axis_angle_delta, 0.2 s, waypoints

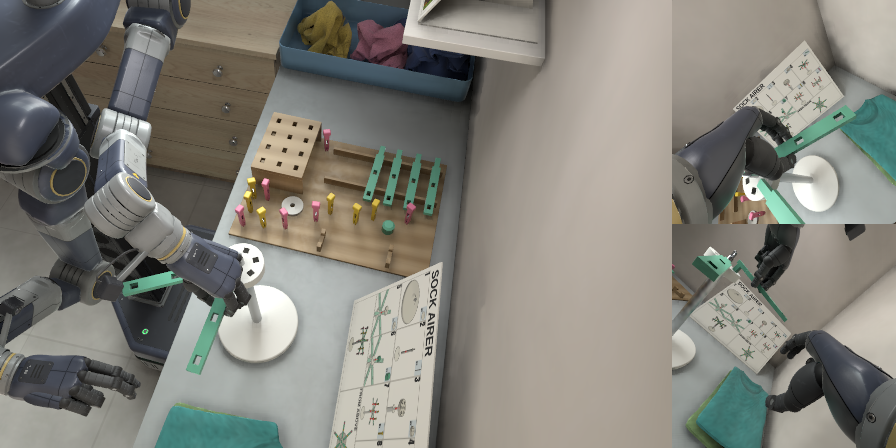R 255 -476 1045, 59 -2 -81, 79 21 57, 70, tips 15 4 125, 24 89 126, 6 89 125, -10 40 66, -21 39 60. L 387 -311 1110, 3 -3 -100, -100 5 -3, 16, tips 17 -30 124, 24 -61 125, 7 -61 125, -10 -43 56, -22 -42 51. Base. Camera 623 -575 1893, -10 50 -86, 97 25 3

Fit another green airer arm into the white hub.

right position: 0.0 0.0 0.0; gripper: 7.1; thumb: 0.0 0.0 0.0; index: 0.0 0.0 0.0; middle: 0.0 0.0 0.0; ring: 0.0 0.0 0.0; little: 0.0 0.0 0.0
left position: 0.1 0.0 -0.5; gripper: 0.2; thumb: 0.2 -2.1 -0.7; index: -0.2 1.1 -0.4; middle: -0.1 0.9 -0.4; ring: 0.0 0.0 0.0; little: 0.0 0.0 0.0
base: 0.0 0.0 0.0
